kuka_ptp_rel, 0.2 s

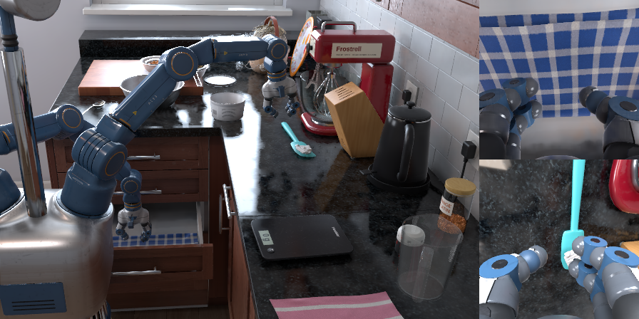R joints 35 31 -50 50 21 75 13, 295 -729 1037, 10 -20 -97, 4 -98 21, 25, tips 0 -25 116, 16 23 117, -15 22 117. L joints -34 98 14 73 -59 36 0, 326 -223 549, 0 1 -100, -1 100 1, 42, tips 0 33 116, 15 -31 117, -15 -31 117. Torso joints 82. Camera -1348 -396 1664, 89 -11 -44, -11 -99 3

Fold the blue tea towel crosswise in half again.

R: PTP_REL {A1 -0.10, A2 -0.20, A3 -0.03, A4 0.38, A5 -0.10, A6 -0.21, A7 -0.11}
R: GRIP(24.9)
L: PTP_REL {A1 0.16, A2 0.32, A3 -0.04, A4 -0.40, A5 -0.01, A6 -0.02, A7 -0.26}
L: GRIP(42.0)
